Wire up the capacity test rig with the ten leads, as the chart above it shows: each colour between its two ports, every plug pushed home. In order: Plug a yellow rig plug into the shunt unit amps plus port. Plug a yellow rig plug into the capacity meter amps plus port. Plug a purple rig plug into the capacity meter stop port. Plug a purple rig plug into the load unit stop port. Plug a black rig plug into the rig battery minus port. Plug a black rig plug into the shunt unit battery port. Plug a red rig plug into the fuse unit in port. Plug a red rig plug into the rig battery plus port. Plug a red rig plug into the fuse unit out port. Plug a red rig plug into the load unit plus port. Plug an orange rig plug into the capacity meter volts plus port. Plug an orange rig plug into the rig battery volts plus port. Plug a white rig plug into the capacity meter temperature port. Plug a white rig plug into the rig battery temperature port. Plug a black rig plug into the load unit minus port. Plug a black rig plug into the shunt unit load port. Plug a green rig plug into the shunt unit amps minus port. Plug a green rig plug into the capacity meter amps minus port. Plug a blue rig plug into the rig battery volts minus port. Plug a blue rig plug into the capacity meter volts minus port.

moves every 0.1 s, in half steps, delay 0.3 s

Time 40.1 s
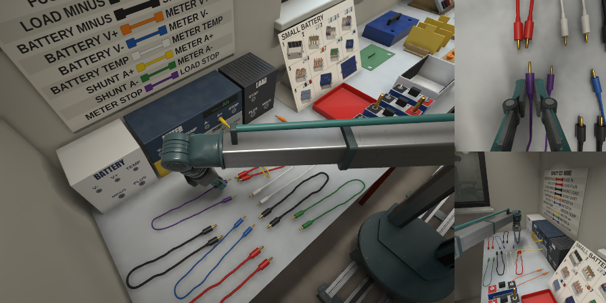C552 R482657343532593520553500415011e490603331

R520404548500432500500
R525414558500432500500
R532430568500432500500
R538446576502432501500
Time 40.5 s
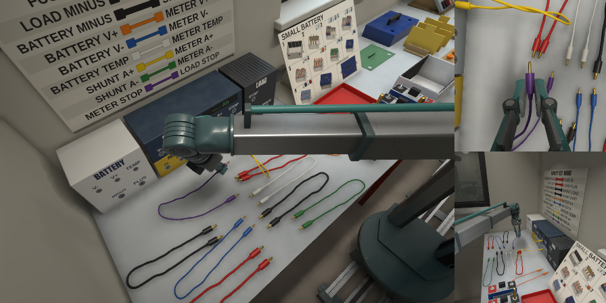C552 R483641347524593529577500436011e496589330

R541458586502434501500
R542466593503434499500
R543474597503436499500
R545482596500436500500
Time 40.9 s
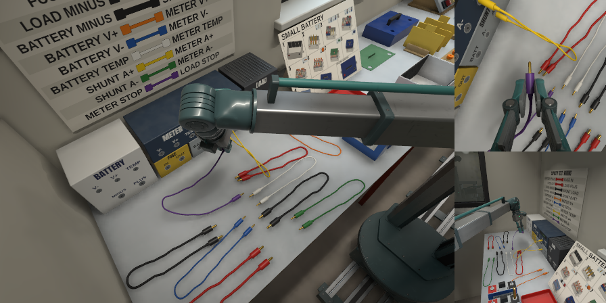C552 R488629356512593535595500467011e507578335

R549492597500438500500
R548500599500438500500
R543508597502440501500
R535516594502440501500
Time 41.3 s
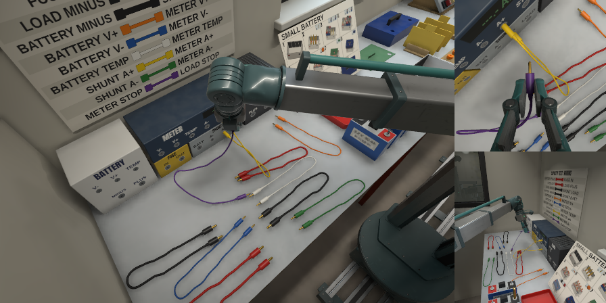C552 R495624370500593538600500501011e520575346

R528528585502444501500
R519542575500446500500
R506564558500452500500
R494582540500458500500
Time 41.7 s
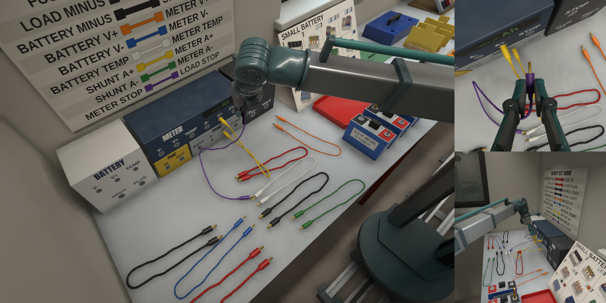C552 R502625384488593536595500533011e533575360

R489584524500470500500
R491574514
R495548509
R499526504
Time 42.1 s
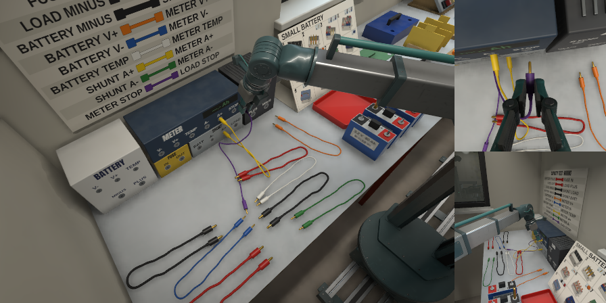C552 R504633394479593531582500557011e540582370

hold
hold
hold
hold
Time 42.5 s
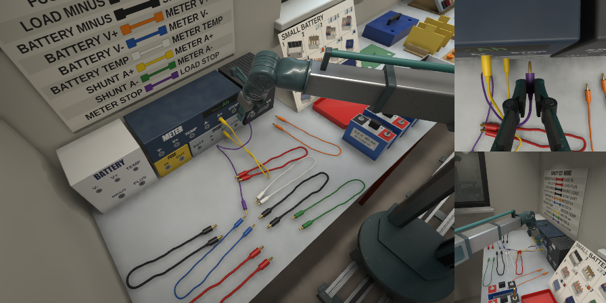C552 R503642396476593529578500563011e540591373

R497500501
R494500504
R492502510
R489502511
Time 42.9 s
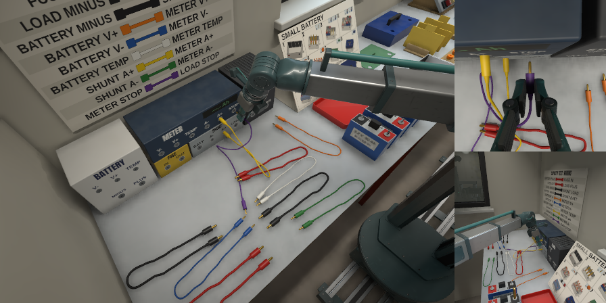C552 R503643396476593529578500563011e540591373

R491500514
R491500514
R490500515
R490500515
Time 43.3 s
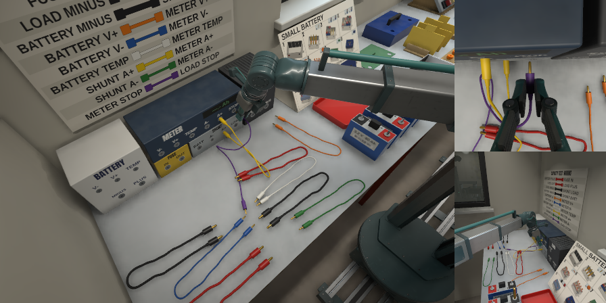C552 R502643397476593529578500563011e539591374

R489500517
R491502518
R491502518
R491502518
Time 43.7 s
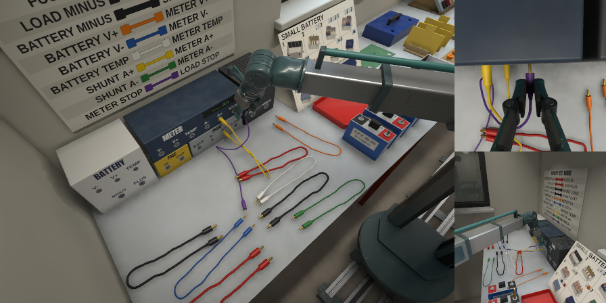C552 R500643398476593529578500563011e538591376

R490502520
R490502522
R490502520
R490502520
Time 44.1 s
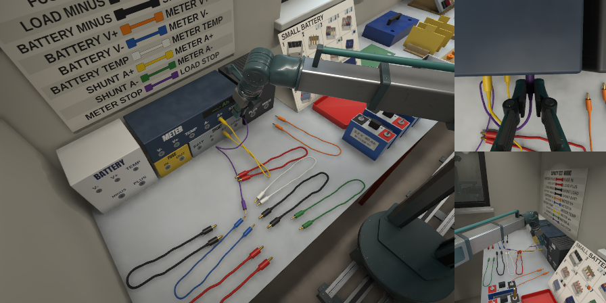C552 R499643400476593528578501563011e536591377

R488502521
R499502502500500500500
R500502504504500501500
hold
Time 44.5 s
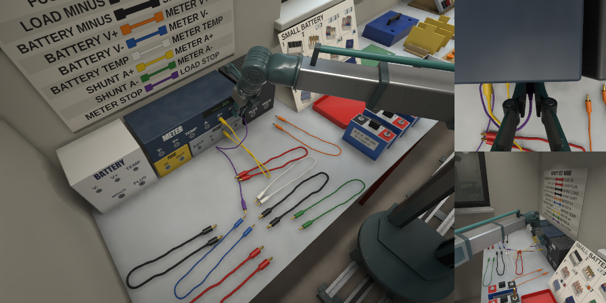C552 R499643401477593528578501563011e535591379

hold
hold
hold
R499500502500500500500
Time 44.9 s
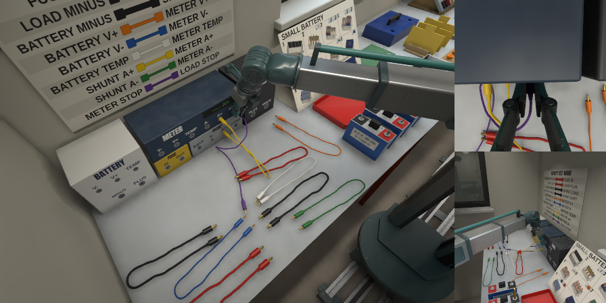C552 R499643401476593528578501563011e536591379

hold
hold
hold
R500500500500500500500
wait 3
R500500500500500500514
R500500500500500500512
hold
hold
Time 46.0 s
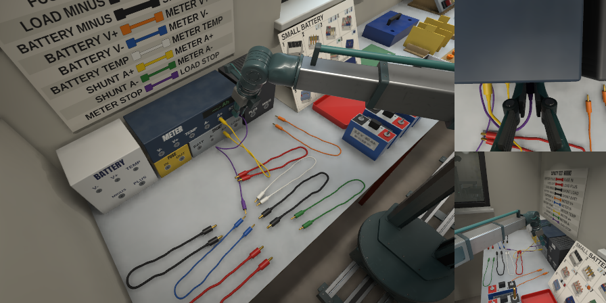C552 R499643401476593527577501563011e536591379

hold
R505486498504502501500
R512464492
R517450478504492501500
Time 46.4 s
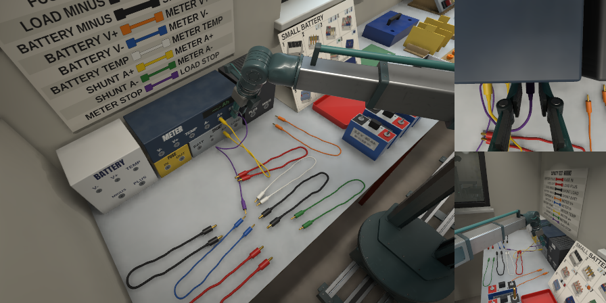C552 R499643401476593527577501563023e536591378

R518452462502478501500
R516466446500460500500
R510482433500444500500
R506492427500430500500
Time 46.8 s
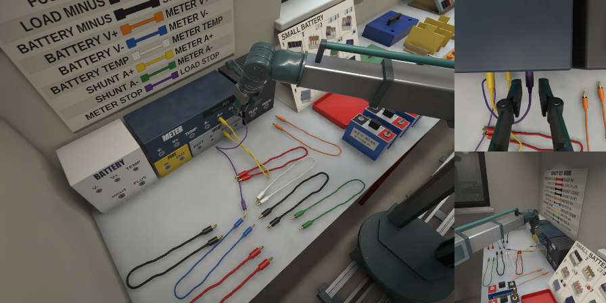C552 R500638399475593529577501564023e537588377

R503502424500422500500
R501508423500418500500
R497512422500416500500
R496514419500414500500
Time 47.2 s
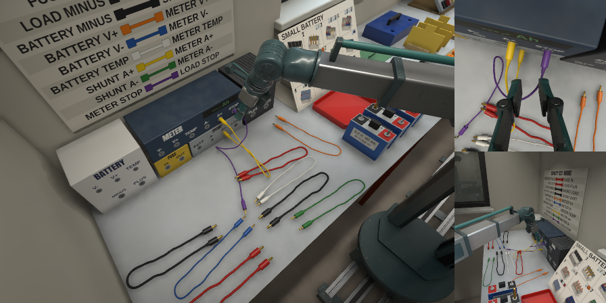C552 R502635389468593521555500583023e543584372

R494516419499414502500
R493518421499416502500
R493522423499418502500
R494524423500418500500
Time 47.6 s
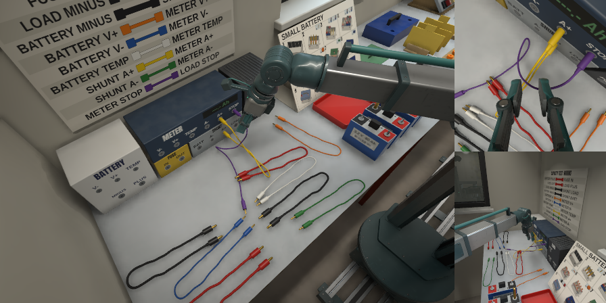C552 R502637378463593505514500599023e547585369

R496526426500418500500
R498530427500418500500
R499532429500418500500
R498536431500418500500
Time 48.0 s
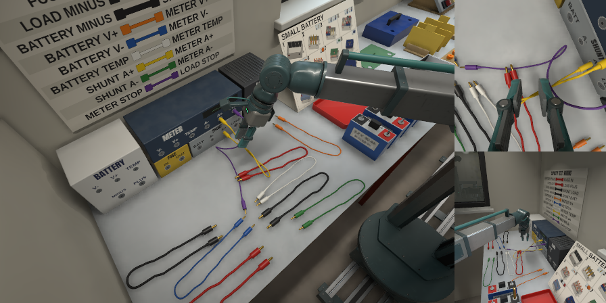C552 R502640366464593489471500596023e546588366

R499538434500416500500
R500540436500416500500
R502540437498414499500
R502540437498414499500
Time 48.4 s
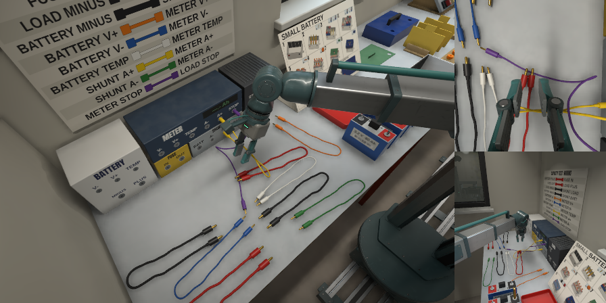C552 R501645355471593475434500575023e542592364

R501542434498414499500
R500546436500416500500
R502548439500420500500
R502548443500428500500
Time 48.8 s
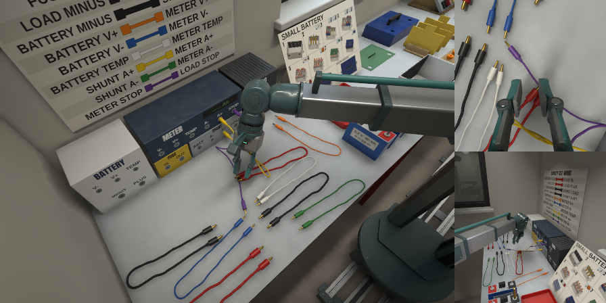C552 R502651346485593465408500539023e535597361

R502546449500436500500
R499536461498454499500
R501522475498472499500
hold
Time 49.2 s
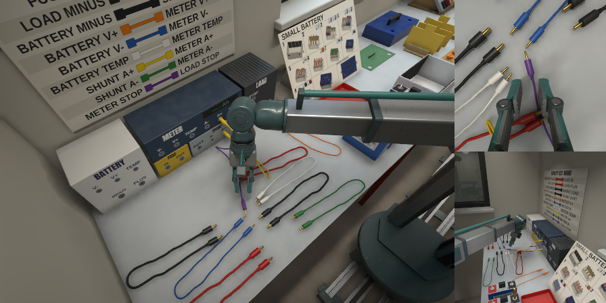C552 R502658338501593462400500498023e526603355

hold
R501500498500498500500
hold
hold
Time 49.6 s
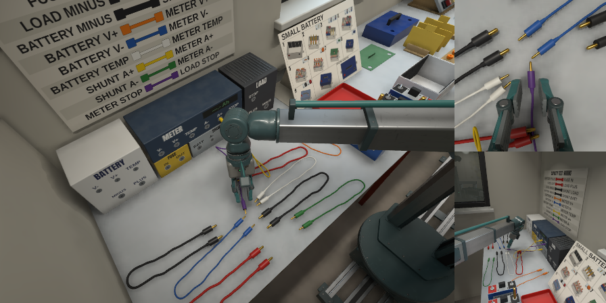C552 R501662334507592462402500482023e522607351

R496508499
R493520497
R493532497
R494538498500498500500
R498534499
